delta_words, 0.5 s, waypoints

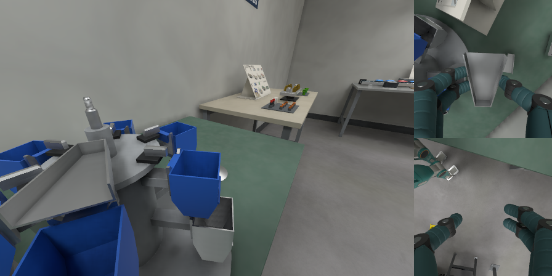R 328 -74 219, 0 100 -1, 33 1 94, 60, tips 0 -39 146, 12 38 146, -12 38 146. L -367 68 124, -2 100 1, -99 -2 11, 37, tips 0 29 145, 12 -27 146, -12 -23 146. Base. Head -18 26. Camera 314, 0 44 90, 100 0 0

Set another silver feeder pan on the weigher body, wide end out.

R right 0 open 1t500500500i500500500m500500500 L right 148 up 35 near 8 cw 26 close 15t500483495i500514497m500512497 B500500500
